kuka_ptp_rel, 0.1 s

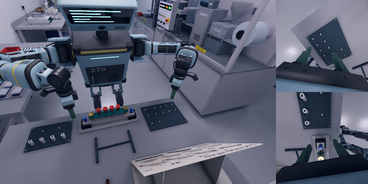R joints 131 52 -100 125 -82 86 -28, 408 -214 129, 0 0 -100, -99 -17 0, 70. L joints 128 72 -93 115 -83 96 -91, 432 370 152, 0 0 -100, 71 -70 0, 70. Torso joints 408. Base. Camera 947 -57 657, -73 27 -63, 30 95 6

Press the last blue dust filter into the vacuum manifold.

R: PTP_REL {A1 1.57, A2 3.92, A3 -0.37, A4 0.92, A5 0.63, A6 0.95, A7 -2.92}
L: PTP_REL {A1 0.08, A2 0.03, A3 0.05, A4 0.02, A5 0.04, A6 0.07, A7 0.00}
